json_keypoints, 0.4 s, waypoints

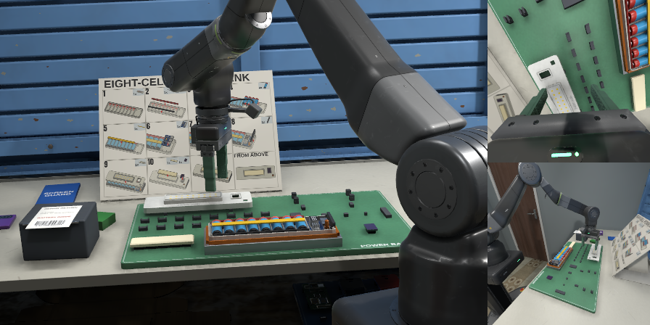R 683 155 86, -1 0 -100, -87 49 0, 86. Camera -613 470 476, 93 -27 -26, -29 -96 -4
{"arm": {"points": [684.0, 154.8, 206.0, 729.6, 128.7, 85.8, 636.9, 180.4, 86.3]}}

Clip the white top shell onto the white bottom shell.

{"arm": {"points": [730.2, 187.9, 179.6, 781.6, 175.7, 59.6, 678.5, 200.6, 59.7]}}
